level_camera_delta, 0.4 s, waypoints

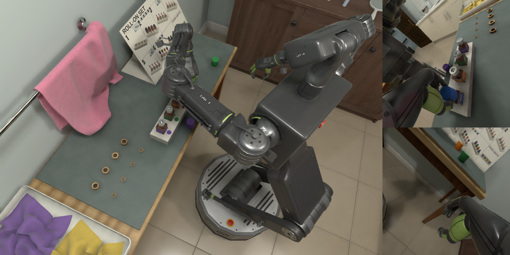R 435 1120 964, 0 100 0, -97 0 25, 33, tips 15 23 124, 23 71 125, 6 71 125, -10 41 66, -21 39 60. L 27 945 755, 0 100 0, -24 0 97, 18, tips 15 -24 124, 15 -69 125, 6 -45 63, -10 -43 56, -22 -41 51. Base. Camera 1836, 5 87 49, 100 -6 0

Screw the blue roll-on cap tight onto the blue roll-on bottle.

R500500500500500500501t500500500i500501500m500501500r500500500l500500500 L499501499500500500513t500511500i501490500m500501503r500502502l500501502 B500500500
